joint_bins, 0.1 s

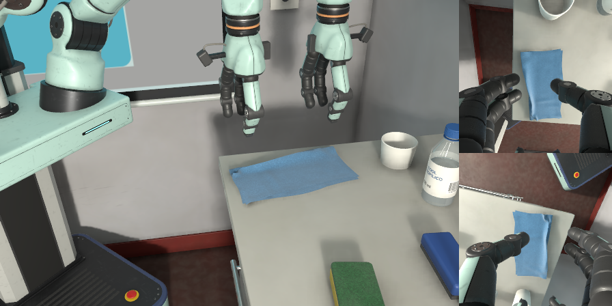R joints -33 64 11 48 -56 99 -129, 633 167 1049, 0 0 -100, -81 59 0, 63, tips 0 -22 176, 15 65 178, -15 64 178. L joints -5 46 -16 58 -35 90 114, 726 325 1045, 0 0 -100, 81 -59 0, 50, tips 0 37 176, 15 -36 178, -15 -36 178. Torso joints 525. Camera 1092 -462 1461, -53 66 -53, 80 60 -3

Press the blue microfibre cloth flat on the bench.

done
